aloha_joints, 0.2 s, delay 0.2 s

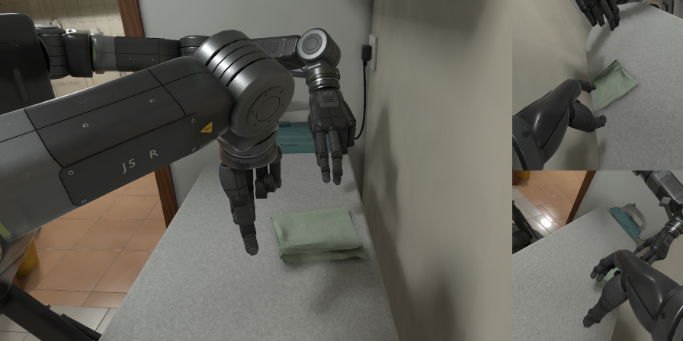R joints 82 37 -75 83 110 -78 -57, 487 -116 993, 1 -4 -100, -18 98 -4, 66, tips 7 -22 118, 24 58 125, 6 60 125, -10 41 65, -21 39 59. L joints 82 27 -76 55 109 -71 -58, 600 122 966, 0 -2 -100, -17 99 -2, 69, tips 14 -30 125, 22 -113 121, 4 -116 123, -10 -40 66, -21 -39 59. Torso joints 314. Camera 575 -519 1254, -15 90 -42, 99 13 -7
[1.429, 0.464, -1.322, 0.963, 1.901, -1.235, -1.005, 0.72, 0.014, -0.030, 0.125, 0.022, -0.113, 0.121, 0.004, -0.116, 0.123, -0.010, -0.040, 0.066, -0.021, -0.039, 0.059, 1.434, 0.649, -1.316, 1.454, 1.919, -1.358, -0.994, 0.69, 0.007, -0.022, 0.118, 0.024, 0.058, 0.125, 0.006, 0.060, 0.125, -0.010, 0.041, 0.065, -0.021, 0.039, 0.059, 0.314]

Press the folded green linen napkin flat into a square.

[1.430, 0.196, -1.404, 0.653, 1.860, -1.205, -1.057, 0.72, 0.014, -0.030, 0.125, 0.022, -0.116, 0.120, 0.004, -0.116, 0.123, -0.010, -0.040, 0.066, -0.021, -0.039, 0.060, 1.435, 0.650, -1.316, 1.457, 1.919, -1.357, -0.992, 0.69, 0.007, -0.022, 0.118, 0.024, 0.059, 0.125, 0.006, 0.060, 0.125, -0.010, 0.041, 0.064, -0.021, 0.039, 0.059, 0.314]
